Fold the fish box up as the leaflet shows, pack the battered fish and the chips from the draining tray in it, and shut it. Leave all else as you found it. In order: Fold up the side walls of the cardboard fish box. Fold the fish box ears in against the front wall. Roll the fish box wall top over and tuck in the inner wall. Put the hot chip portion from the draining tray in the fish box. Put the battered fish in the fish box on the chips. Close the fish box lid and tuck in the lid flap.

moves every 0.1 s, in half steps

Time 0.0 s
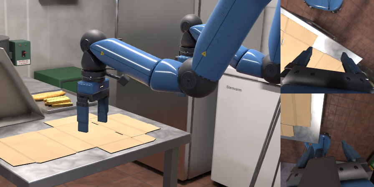C514 R543600645500600501543500590094e605567601 L469607565500600500457500410094e534559520

hold
B500498502
B500493506
B500487512
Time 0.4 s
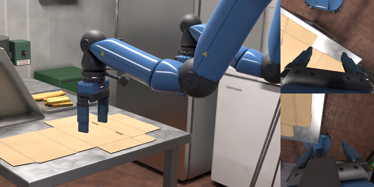C514 R542600645500600501542499591094e605568602 L469607564500600500457500410094e535559521

B501480517
B501473523
B501467529
B501461534
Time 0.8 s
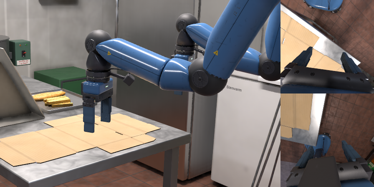C514 R539600652500600501535500594094e605568612 L473607565500600500465500406094e541559526

B502456537
B502452541
B503449545
L500500502 B503446548
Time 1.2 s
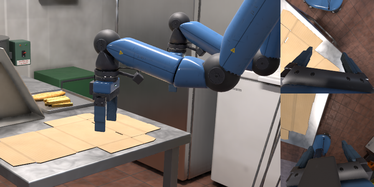C514 R533600662499600501522500597094e604568631 L478607568500600500477500403094e551559537

B503443550
B503441552
B504440553
B504440552
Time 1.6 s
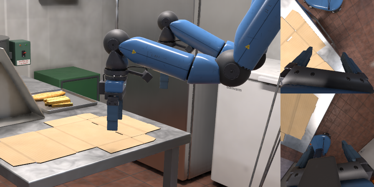C514 R525600672499600500509500600094e598567653 L484607571500600500491500400094e561559552

B503441551
B503443550
B503445549
B503448546
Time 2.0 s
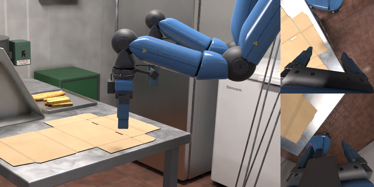C514 R514600682499600500493500600094e590567674 L489607575500600500507500400094e568559569

B502452543
B502456538
B502461534
B501466530
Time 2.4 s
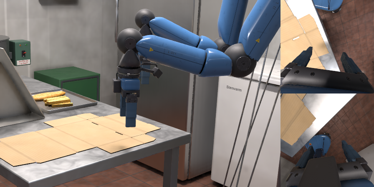C514 R504601688499600500480500598094e581567689 L493607580500600500520500402094e572559582

B501472525
B501479519
B500485513
B499492507
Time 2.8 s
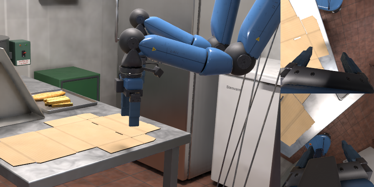C514 R500601690499600500475500597094e576567696 L494607581500600500525500403094e574559589

B501494505
B506488512
B509480521
B509479521
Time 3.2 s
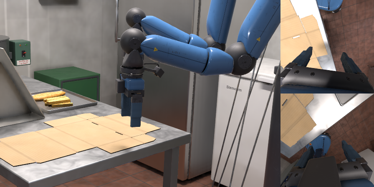C514 R496600689499600501471499596094e571567699 L495607580499600500528501404094e573559592

B506487511
hold
B500500501
B500499503
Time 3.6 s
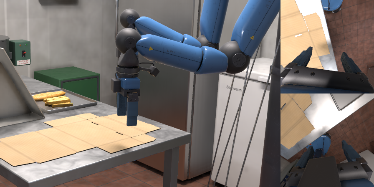C514 R491601691500600500469500595094e567568701 L493607582500600500530500405094e571559594

B501498503
B501497503
B502495504
B503494505
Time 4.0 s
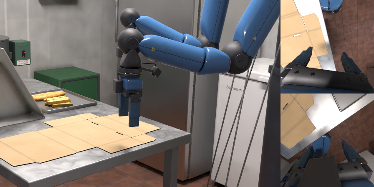C514 R490600690499600500468500595094e566567702 L493607581500600500532500405094e571559594

B503494506
B502494507
B503493507
B503492508
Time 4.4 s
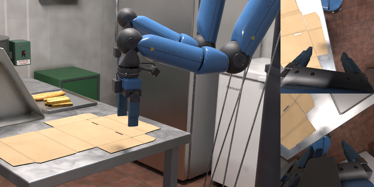C514 R488600690499600500466500594094e563567703 L493607581500600500534500406094e570559596

B504492508
B504491509
B504491509
B504490509
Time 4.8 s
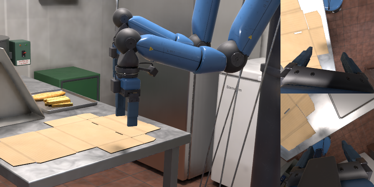C514 R484601690499600500464500593094e559567705 L492607581500600500536500407094e569559598

B504491509
B504491510
B504491510
B504490510
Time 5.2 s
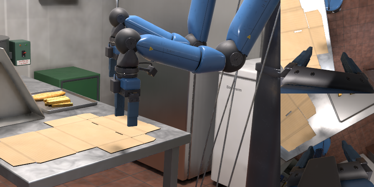C514 R480600689499600500461500592094e554567707 L491607581500600500539500408094e568559600

B504490510
B504490510
B504490509
B504491509
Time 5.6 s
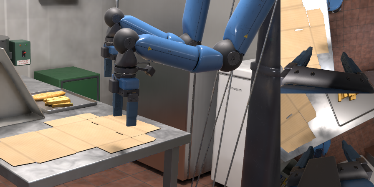C514 R476600689499600500458500591094e550567709 L490607581500600500542500409094e567559603

B504492509
B504492508
B504492507
B503493507
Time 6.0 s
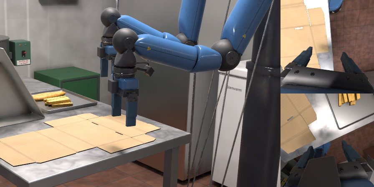C514 R473600688499600500456500590094e546567710 L490607581500600500544500410094e565559604

B502494507
B502494506
B503494505
B502495504
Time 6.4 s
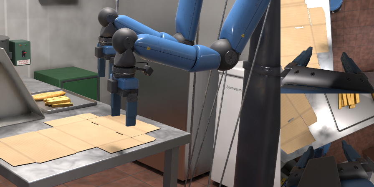C514 R471600688499600500455500589094e543567711 L489607581500600500545500411094e565559606

B501497504
B501498503
B501498502
hold
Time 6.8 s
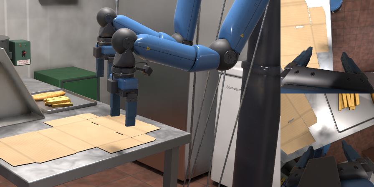C514 R469600688499600500454500589094e542567711 L489607580500600500546500411094e564559606

hold
hold
hold
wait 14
R493500493497498508486 L502500502500526500486
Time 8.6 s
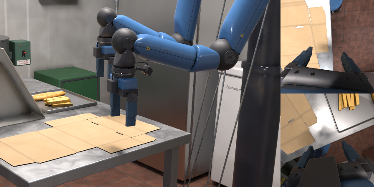C514 R469600688499600500454500589094e542567711 L489607581500600500546500411094e564559606

R486502484494494515500 L505500507500554500500
R485504480497494510500 L507500511500562502500
R483506475500494502500 L508500513502562502500
R480506473501494496500 L508502513502562500500
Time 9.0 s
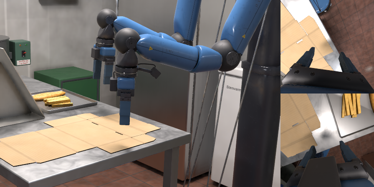C514 R466601684493600498450499587080e541567711 L490607583499600501504501400080e566560607

R480506473501494496500 L506502513500562500500
R480506473501494496500 L506502513500562500500
R482506473501494494500 L508502513500562502500
R484506473501494494500 L508500513500562502500
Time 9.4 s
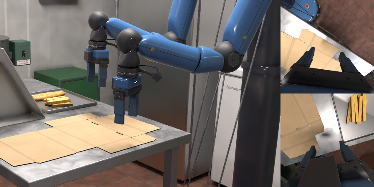C514 R461603677498600498446500584080e534566708 L492608586498600501452500412080e568561609

R484506473501494496500 L508500513500562502500
R482506473501494496500 L508500513500562502500
R479506475501494496500 L508502513500562500500
R479506475498494498500 L508502513500562500500
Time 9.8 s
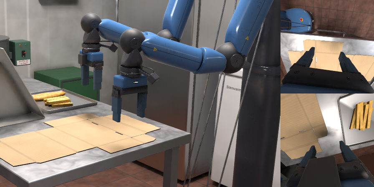C514 R457605671501600499442502581080e528564704 L494608589498600502417500444080e570562610

R480506473498494500500 L508502513500562502500
R482506473500494500500 L508502513500562502500
R482506473500494500500 L508500513500562502500
R482506471498494500500 L508500513500562502500
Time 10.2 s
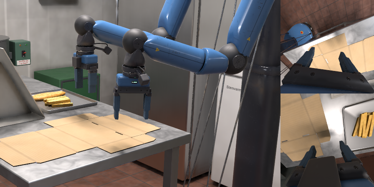C514 R452606665501600498438502578080e523562701 L495609592498600503401498488080e573563611

R482506471498494500500 L508502515500562502500
R480506473498494500500 L506502515500562502500
R480506473 L506502513500562502500
R480504473500496500500 L508500513499562504500
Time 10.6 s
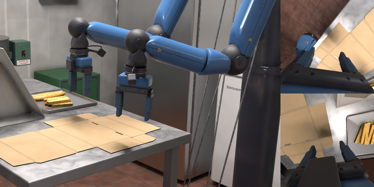C514 R449608660502600497436503576080e518560697 L497609595498600503405497530080e575564612

R481506475500494500500 L508500513499562504500
R485504480498494500500 L507502511498562502500
R490502484498494500500 L505502507498558502500
R495502491 L503500505500536502500
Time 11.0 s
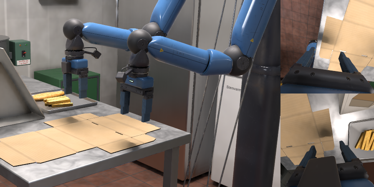C514 R445609655503600497432504573080e514557694 L498609597497600503430496572080e577565613

hold
L500498500
L500498500500500500500
hold
L500500500
R500506500e500508500 L500508500e498508500
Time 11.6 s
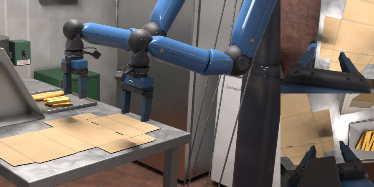C514 R445609655503600497432504573080e513557694 L498609597497600503432495573080e577565613

R500516500e500516500 L500516500e498516500
R500518500e500518500 L500516500e498518500
L500508500
hold
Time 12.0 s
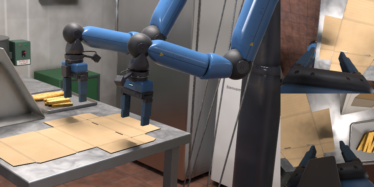C514 R445612654503600497432504573080e513560694 L498612597497600503432495573080e577568613

hold
hold
R500532498 L498530498
R499562494 L497562495
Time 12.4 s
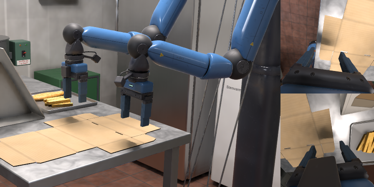C514 R445613654502600497432504573080e513560694 L498613597497600503432495573080e577568613

R499574494 L496574497
R499568494 L496570501500500500500
R503552494 L495552505
R507530493 L493530507
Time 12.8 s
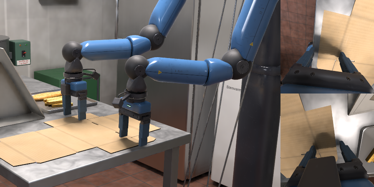C514 R445628653503600497432504573080e512559693 L497629597498600504432496573080e577568613

R514512488 L488512512
R521508483 L483508520
R514506486 L486508516
hold
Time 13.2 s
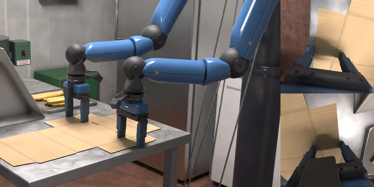C514 R447630651501600498432503573081e514560692 L496630599498600502432497573081e575567613

hold
hold
R507506491 L493506509
R508502489 L491502509
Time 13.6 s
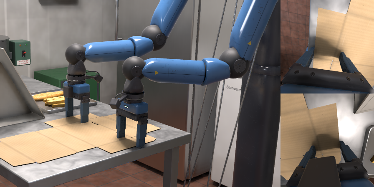C514 R447630651501600498432503573081e514560692 L495630599498600502432497573082e575567613

R508494489 L490496511
R508486489 L488486510
R512478490 L488476512
R514472488 L488470512
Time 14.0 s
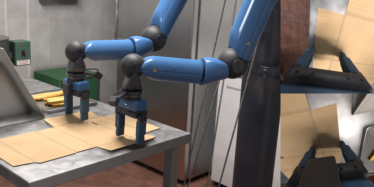C514 R447627651501600498432502573083e514560692 L495628600499600502432498573083e574567614

R518472484496498497507 L486468516
R521474481 L483468518
R523478479 L479470519503500505507
R523482477495500493490 L475474523503500505490
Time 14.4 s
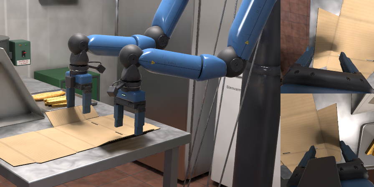C514 R449619648500600499432500573083e516561692 L493621602499600501431499573083e573566614

R525486477495500493500 L475476523
R525488477 L475480523507502505500
R525492477493500493500 L475486523509502507476
R526498475492500489471 L470492526509502509471
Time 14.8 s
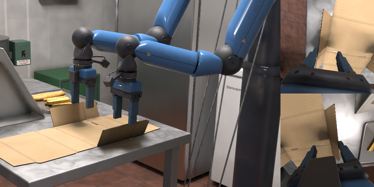C514 R453614644500600498431502573068e517561691 L490614606498600502431497573053e569565614

R528506472488500486500 L467504532512502512500
R531516470486500484480 L465516531514502512494
R528526472486500484500 L469526530514500512500
R526530475486500484500 L472532524514500512500
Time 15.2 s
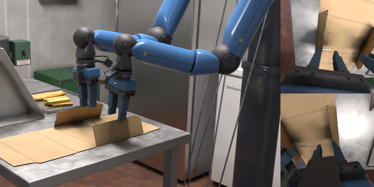C514 R458614638507599490432512572039e518561690 L484614612491599510432487572040e567564615

R516526486 L486528512511500508500
R505520497497502493500 L498522500
hold
R498500500498500500500
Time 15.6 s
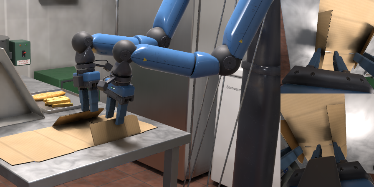C514 R460617636512598487433518572040e518561691 L482618613488598514433482571041e568565615

R502500502 L500498502500500502500
hold
hold
hold
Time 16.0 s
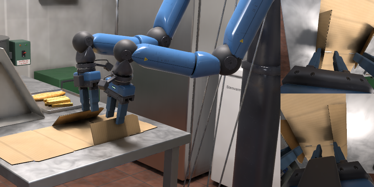C514 R460617637512598486433518572040e518561691 L482617614488598514433481571041e569565615

R500502500
R498500502500500500510 L500500500500500500509
R481492520503498505500 L503490496497500495500
R458480540509498509526 L509478491491498491525
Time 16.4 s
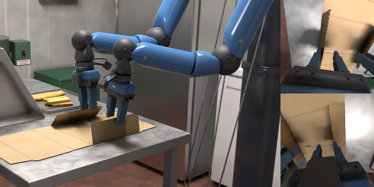C514 R459616638511599488432517571040e518561691 L482617613489599513432483572041e568565615

R451482548512498512500 L519482480488498488500
R457496546514500512500 L531496470486500488500
R467512550512500512500 L543506468488500488500
R480520558511500510494 L552512475490500488494
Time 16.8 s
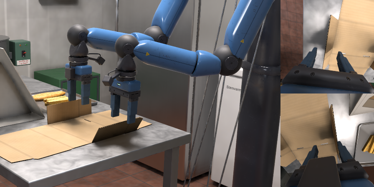C514 R449613648501600497431503572066e515560692 L489615607497600503431496572066e569565615

R504534555 L551522497493500493500
R528542546502500500460 L543532522496500497460
R541530538500500500460 L539526538500500500460
R544512533500500500460 L536514544500500500460
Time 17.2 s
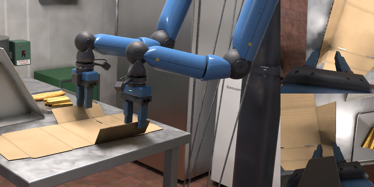C514 R453620659499600500431499572037e523565698 L499620610500600500431500572052e578568617

R536504515500500500471 L519506535500500500460
R523502495500500498500 L497502522500500500470
R512502486508504489500 L484500514505496497500
R508502485517512480500 L484502510507488493500
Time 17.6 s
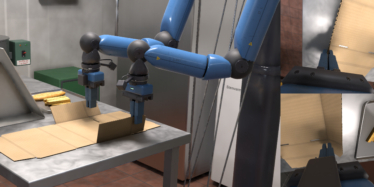C514 R459620659504600504432500574005e526566699 L500620617501600502429500571007e579568618

R506502485515526482500 L487508506507474493500
R506502487507542491500 L487508506505458497500
R508500485502560498500 L485508508502440498500
R509500479500574500500 L479508509500424498500
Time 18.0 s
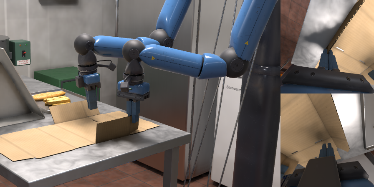C514 R461620656512599506464499593005e521563695 L496620619502600505409500541005e575567618

R506500475498584500500 L475508507500414498500
R493500509500470500500 L507500495500532500500
L517500492
R497500510
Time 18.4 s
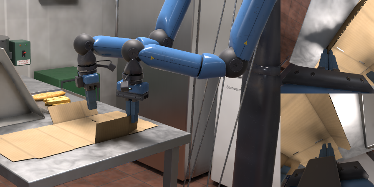C514 R460620656512599506459499591005e521564695 L496620619502600505411500546006e575567618

hold
hold
hold
hold
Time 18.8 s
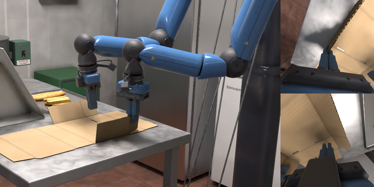C514 R461620656512599506459499591005e521563695 L497620619502600505411500546006e575567618

R483484504497488504540
R464468509495476507540
R452470511493472509540
R448482513493472509537
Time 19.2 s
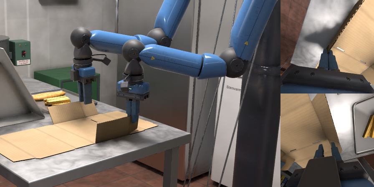C514 R453615658506600504444500583035e519563696 L497620619502600505411500546006e575567618

R445490514492470511500
R448496513493474509500
R471514504492484503500
R497530493491494495500
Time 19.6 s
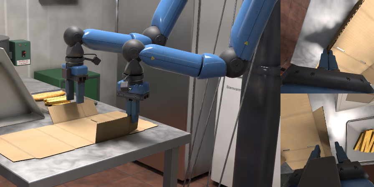C514 R444617660502600498431503573050e515561696 L497620619502600505411500546006e575567618

R519524480493500495500
R531508466496502497500
R536496463497500495500
R535488465493500493500
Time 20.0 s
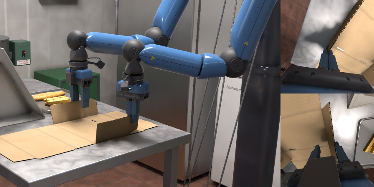C514 R450618653506600494432508573050e516562695 L497620619502600505411500546005e575567618

R535494465493500493500
R535504465493500493500
R533512466491500493500
R528516472491500491505 L500500500500502500540
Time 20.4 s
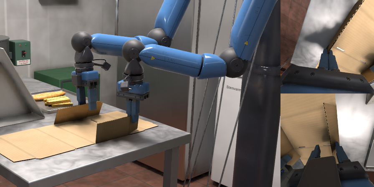C514 R458619646511599488432516572050e519563695 L497620619502600505411500546005e575567618

R507504493498500498500 L503500496495516503540
R486486516505500505512 L505502491491532505540
R471486532511500510500 L508502487493536503540
R464494541512500512513 L510502483498532502540
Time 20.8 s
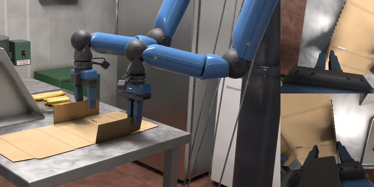C514 R455617649508599492432511573063e519563695 L498620617500600501421500562015e577568618

R462508551512500512500 L508502483500526500540
R468518554512500512500 L506502487500520500535
R482514538 L503502492500512500500
L500500498
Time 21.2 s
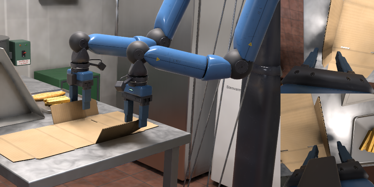C514 R449620659501600500432501573064e519563697 L499620614500600501432500573064e579568618

R500498502502500502500
hold
R502500498
hold
